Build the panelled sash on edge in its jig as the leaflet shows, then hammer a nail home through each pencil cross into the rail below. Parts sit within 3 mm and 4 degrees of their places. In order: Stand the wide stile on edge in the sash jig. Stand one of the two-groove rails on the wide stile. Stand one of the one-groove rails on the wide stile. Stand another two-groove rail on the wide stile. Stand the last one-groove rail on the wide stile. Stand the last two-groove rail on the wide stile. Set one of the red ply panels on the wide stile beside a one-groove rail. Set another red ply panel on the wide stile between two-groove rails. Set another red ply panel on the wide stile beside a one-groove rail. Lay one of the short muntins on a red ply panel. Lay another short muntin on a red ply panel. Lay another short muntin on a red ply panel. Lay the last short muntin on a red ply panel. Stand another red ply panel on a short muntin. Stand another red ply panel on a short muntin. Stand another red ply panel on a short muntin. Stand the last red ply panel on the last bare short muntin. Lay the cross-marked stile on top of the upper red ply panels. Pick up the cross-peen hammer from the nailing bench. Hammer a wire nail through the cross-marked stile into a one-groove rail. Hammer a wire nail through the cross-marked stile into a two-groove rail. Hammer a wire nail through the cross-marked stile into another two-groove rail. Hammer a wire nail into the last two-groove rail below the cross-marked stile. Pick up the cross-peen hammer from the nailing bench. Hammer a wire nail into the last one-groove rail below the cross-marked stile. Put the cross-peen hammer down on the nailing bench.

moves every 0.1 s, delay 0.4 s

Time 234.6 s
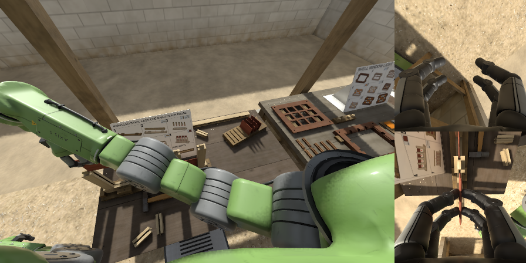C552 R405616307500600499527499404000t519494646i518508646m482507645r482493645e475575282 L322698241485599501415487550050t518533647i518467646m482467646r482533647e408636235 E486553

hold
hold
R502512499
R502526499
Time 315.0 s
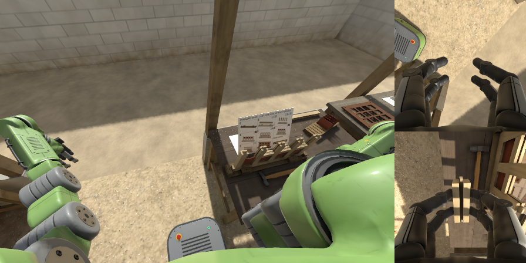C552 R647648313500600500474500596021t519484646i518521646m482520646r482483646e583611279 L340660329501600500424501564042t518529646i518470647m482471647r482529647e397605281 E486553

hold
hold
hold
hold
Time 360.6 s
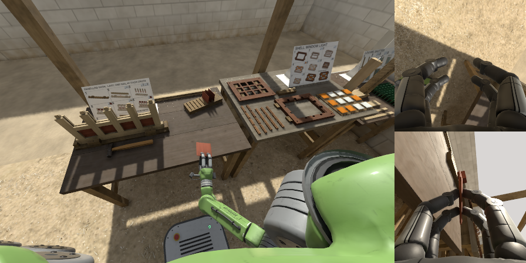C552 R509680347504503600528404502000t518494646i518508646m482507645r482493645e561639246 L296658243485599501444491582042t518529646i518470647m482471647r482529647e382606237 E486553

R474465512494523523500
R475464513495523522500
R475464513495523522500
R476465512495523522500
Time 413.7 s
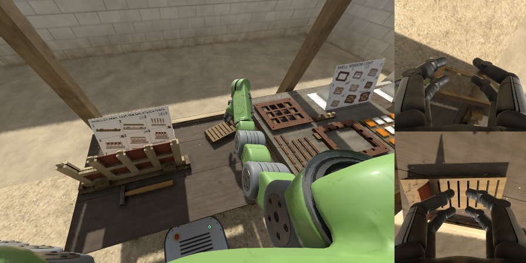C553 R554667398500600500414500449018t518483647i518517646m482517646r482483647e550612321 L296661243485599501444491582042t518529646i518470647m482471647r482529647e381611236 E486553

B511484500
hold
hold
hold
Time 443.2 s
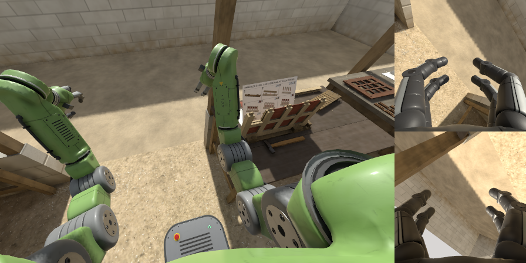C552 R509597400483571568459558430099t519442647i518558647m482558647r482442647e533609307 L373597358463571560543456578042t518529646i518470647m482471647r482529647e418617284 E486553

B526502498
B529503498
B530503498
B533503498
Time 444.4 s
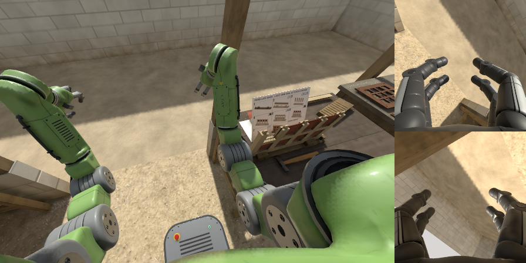C552 R509597400483571568458558430099t519442647i518558647m482558647r482442647e533609307 L373597358463571560543456578042t518529646i518470647m482471647r482529647e418617284 E486553

B550504497
B551504497
B552504497
B554505497
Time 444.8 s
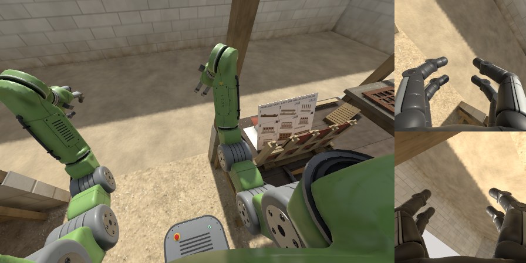C553 R509597400483571568458558430099t519442647i518558647m482558647r482442647e533609307 L373597358463571560543456578042t518529646i518470647m482471647r482529647e418616284 E486553

B555505496
B556505496
B557505496
B558505497
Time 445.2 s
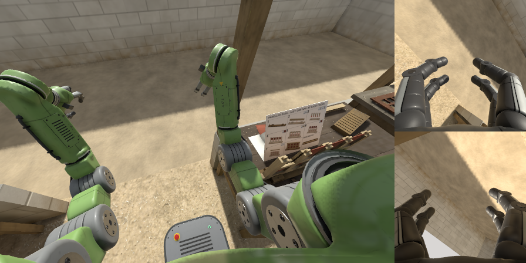C553 R509597400483571568458558430099t519442647i518558647m482558647r482442647e534609304 L373597358463571560543456578042t518529646i518470647m482471647r482529647e419617281 E486553

B559505496
B560505496
B561506496
B561506497
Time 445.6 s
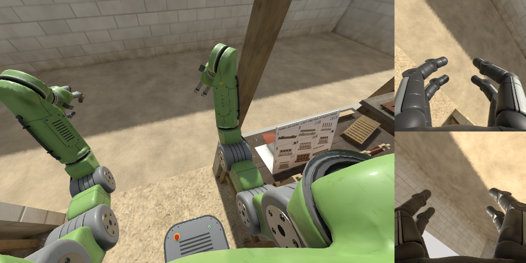C553 R509597400483571568458558430099t519442647i518558647m482558647r482442647e533609307 L373597358463571560543456578042t518529646i518470647m482471647r482529647e418616284 E486553

B562505496
B562505496
B562505496
B562506496
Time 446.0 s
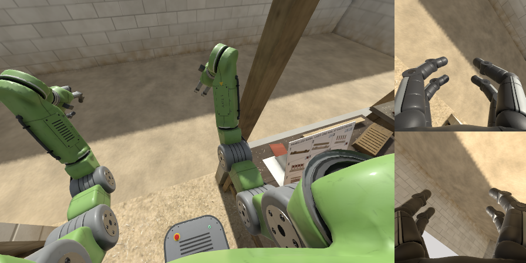C553 R509597400483571568458558430099t519442647i518558647m482558647r482442647e534609304 L373597358463571560543456578042t518529646i518470647m482471647r482529647e419617280 E486553

B562505496
B562506496
B562505496
B561505496
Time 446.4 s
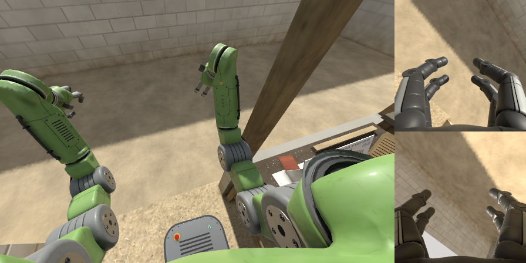C553 R509597400483571568458558430099t519442647i518558647m482558647r482442647e533609307 L373597358463571560543456578042t518529646i518470647m482471647r482529647e418617283 E486553

B562505496
B561506496
B561506496
B560505497
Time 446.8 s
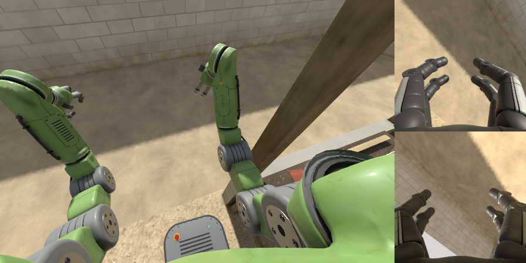C553 R510597400483571568459558430099t519442647i518558647m482558647r482442647e534609307 L373597358463571560543456578042t518529646i518470647m482471647r482529647e418617284 E486553

B559505497
B558505496
B557505496
B556505496
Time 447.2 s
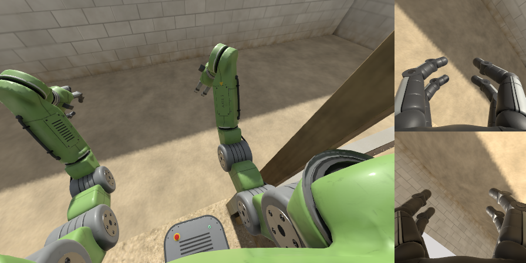C553 R510597400483571568458558430099t519442647i518558647m482558647r482442647e533609307 L373597358463571560543456578042t518529646i518470647m482471647r482529647e418617283 E486553

B555505497
B554505497
B553504496
B551505497
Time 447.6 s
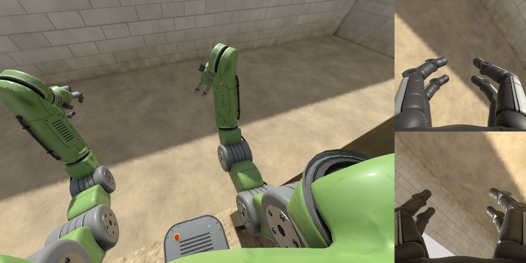C553 R509597400483571568458558430099t519442647i518558647m482558647r482442647e533609307 L373597358463571560543456578042t518529646i518470647m482471647r482529647e418617283 E486553

B550505497
B548504497
B546503497
B544504497
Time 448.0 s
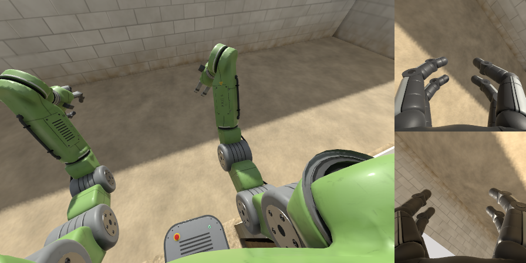C552 R509596401483571569458558430099t519442647i518558647m482558647r482442647e533610310 L373596359463570561543455578042t518529646i518470647m482471647r482529647e418617286 E486553

B542504497
B541504498
B539503498
B537503498
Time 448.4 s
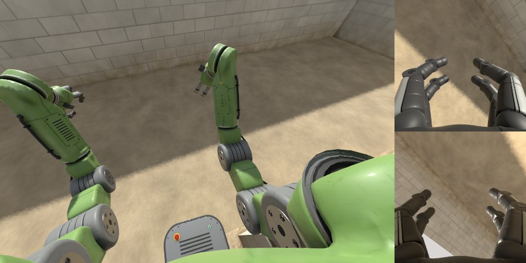C552 R509597401483571568458558430099t519442647i518558647m482558647r482442647e532610308 L373596359463571560544456578042t518529646i518470647m482471647r482529647e417617285 E486553

B535503497
B533503498
B531503498
B528503498
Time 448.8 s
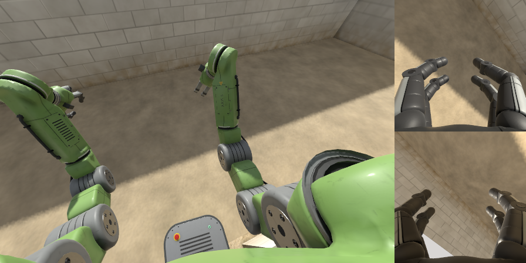C552 R509597401483571568458558430099t519442647i518558647m482558647r482442647e533610309 L373597359463571560543456578042t518529646i518470647m482471647r482529647e418617285 E486553

B526502498
B524502499
B522502499
B520502498
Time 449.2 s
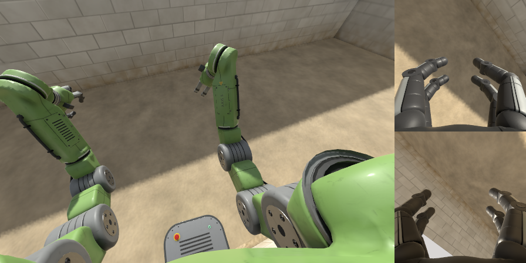C552 R509596401483571568458558430099t519442647i518558647m482558647r482442647e533610309 L373596359463571560543456578042t518529646i518470647m482471647r482529647e418617285 E486553

B517501499
B514501499
B511501500
B509501499
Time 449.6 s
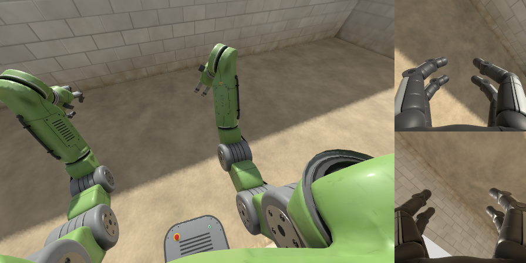C553 R509597400483571568458558430099t519442647i518558647m482558647r482442647e532610307 L373597358463571560544456578042t518529646i518470647m482471647r482529647e417617284 E486553

B507501500
B505501500
hold
hold
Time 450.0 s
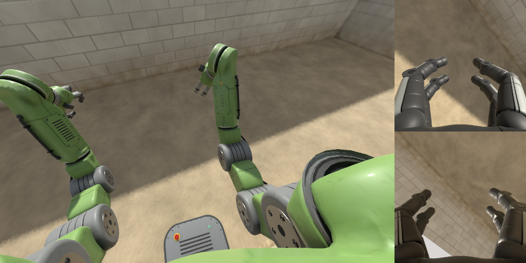C552 R509597400483571568458558430099t519442647i518558647m482558647r482442647e533610308 L373597358463571560543456578042t518529646i518470647m482471647r482529647e418617284 E486553

R501500498
hold
hold
hold
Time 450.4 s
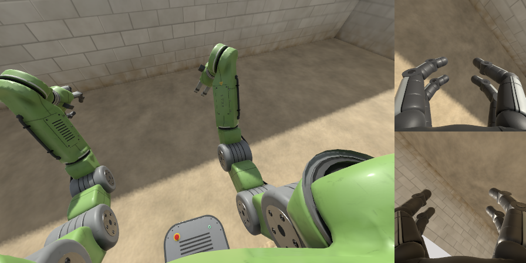C552 R509597400483571568458558430099t519442647i518558647m482558647r482442647e533610307 L373597358463571560543456578042t518529646i518470647m482471647r482529647e418617284 E486553

E493500
E473499
E442497
E408495
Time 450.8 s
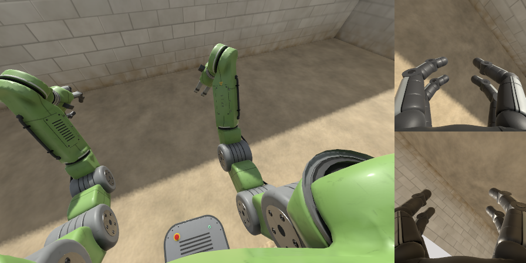C552 R509597400483571568458558430099t519442647i518558647m482558647r482442647e533610308 L373597358463571560543456578042t518529646i518470647m482471647r482529647e418617284 E486553

E377493
E355492
E344491
E345491
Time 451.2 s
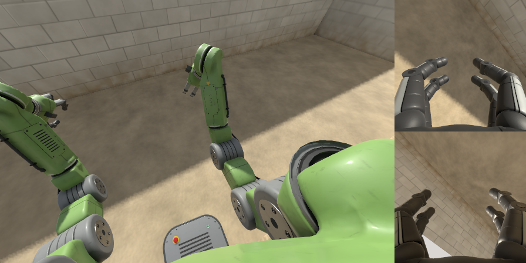C552 R479597399471571564472558423099t519442647i518558647m482558647r482442647e519610312 L352597333453571553529456585042t518529646i518470647m482471647r482529647e410617268 E475552

E358492
E382494
E414495
hold
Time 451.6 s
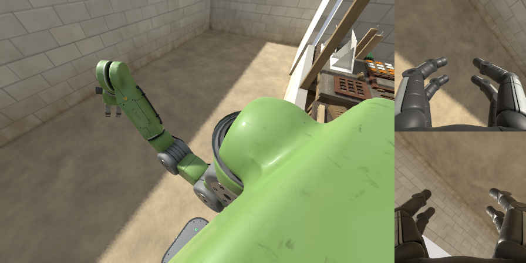C550 R386597355439571535521558421099t519442647i518558647m482558647r482442647e469611307 L321597227431571516474456586042t518529646i518470647m482471647r482529647e406618208 E440550

hold
hold
hold
hold
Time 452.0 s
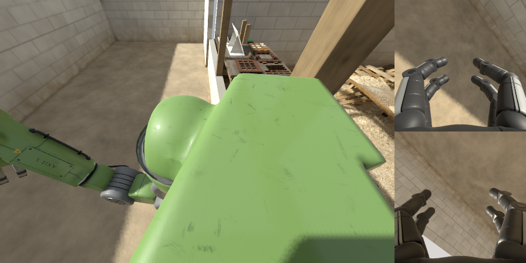C548 R346598296430571507552558437099t519442647i518558647m482558647r482442647e441611287 L339598153431571486441456568042t518529646i518470647m482471647r482529647e424618171 E416549

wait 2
E503501
E521501
E550503
E585504
E617506
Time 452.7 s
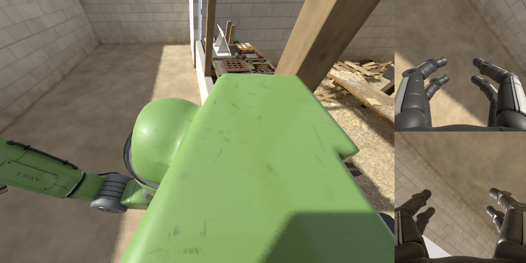C548 R344598292430571505554558438099t519442647i518558647m482558647r482442647e440611285 L341598149431571484439456566042t518529646i518470647m482471647r482529647e426618169 E414549

E638507
E646507
E640507
E620506
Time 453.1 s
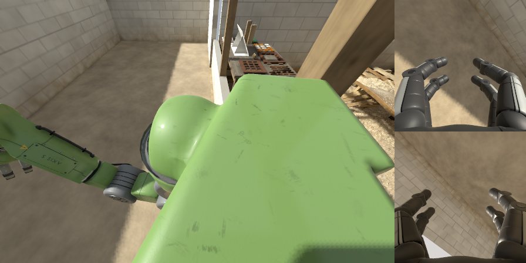C549 R361598324432571520539558428099t519442647i518558647m482558647r482442647e453611297 L327598185429571499455456577042t518529646i518470647m482471647r482529647e414618186 E427549

E588504
E552502
hold
hold
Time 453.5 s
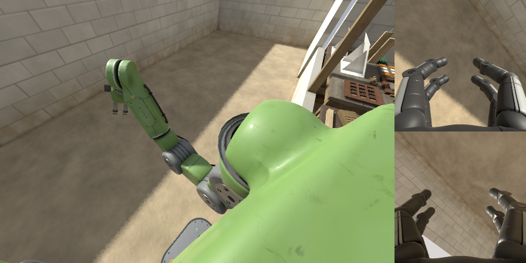C551 R436597387455571554493558419099t519442647i518558647m482558647r482442647e497610314 L331597290441571539505456590042t518529646i518470647m482471647r482529647e404617243 E460551

hold
hold
hold
hold
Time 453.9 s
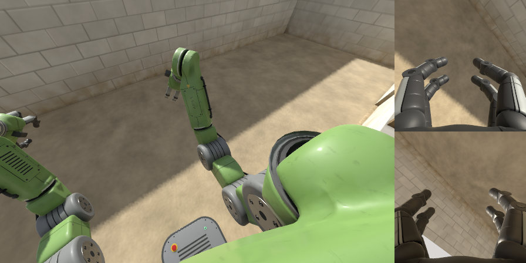C551 R474597398469571563474558423099t519442647i518558647m482558647r482442647e517610312 L349597329451571551526456586042t518529646i518470647m482471647r482529647e409617266 E474552

hold
B502500497
B505501493
B508501488
B511501484
B514501480
B518502475
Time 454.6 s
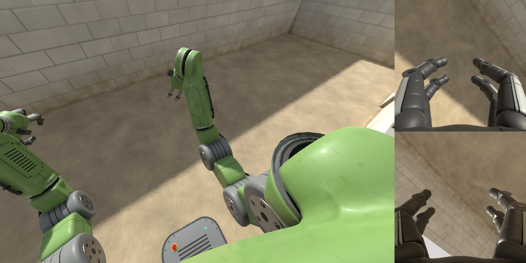C551 R475597398469571564473558423099t519442647i518558647m482558647r482442647e517610312 L350597329452571552527456586042t518529646i518470647m482471647r482529647e409617266 E474552

B521502470
B523502466
B526502462
B529502458
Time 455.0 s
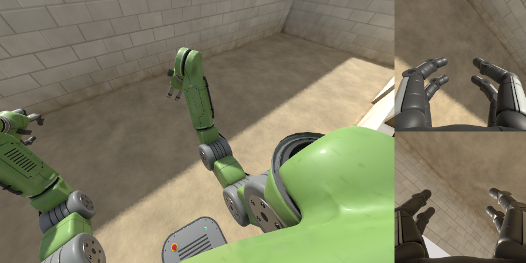C551 R475597398469571563473558423099t519442647i518558647m482558647r482442647e517610313 L350597330452571552527456586042t518529646i518470647m482471647r482529647e409617268 E474552

B532502454
B534502450
B537503446
B540503442
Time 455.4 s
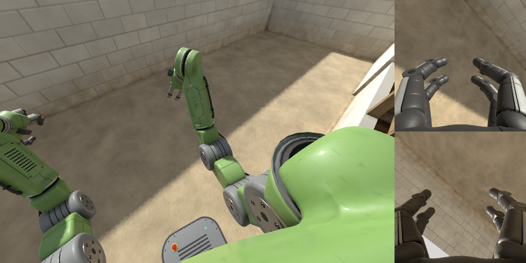C551 R475597398469571564474558423099t519442647i518558647m482558647r482442647e518610314 L350597330452571552527456586042t518529646i518470647m482471647r482529647e409617269 E474552

B542503440
B545502436
B547502433
B549502430
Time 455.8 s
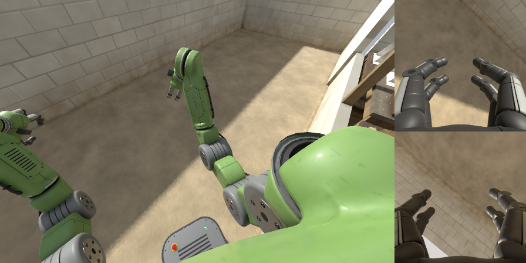C551 R475597398469571564473558423099t519442647i518558647m482558647r482442647e518610314 L350597330452571552527456586042t518529646i518470647m482471647r482529647e409617270 E474552

B550503427
B552503424
B554502422
B556502420
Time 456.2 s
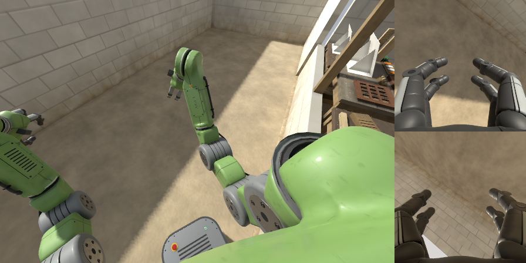C551 R475597398469571563474558423099t519442647i518558647m482558647r482442647e518610314 L350597330452571552527456586042t518529646i518470647m482471647r482529647e409617271 E474552

B557502418
B557502417
B559502415
B560503413
